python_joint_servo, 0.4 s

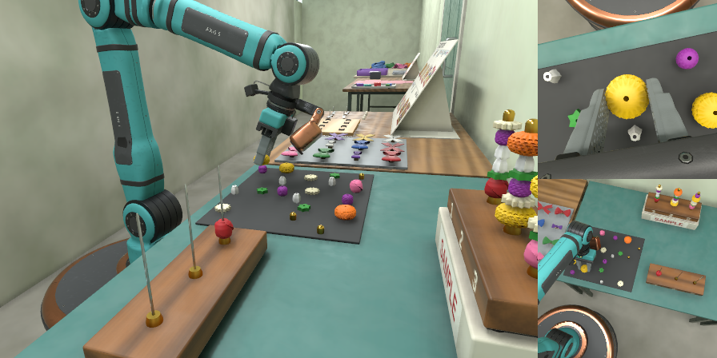R joints 19 -9 120 -4 90 -9, 434 -144 67, -37 6 -93, 16 99 0, 36. Camera 583 -982 301, -15 93 -32, 99 15 -4
arm.servo_j([0.332, -0.155, 2.101, -0.066, 1.570, -0.161])
arm.gripper.move(0.036)

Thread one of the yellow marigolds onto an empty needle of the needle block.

arm.servo_j([0.514, -0.098, 1.954, -0.133, 1.646, -0.342])
arm.gripper.move(0.033)
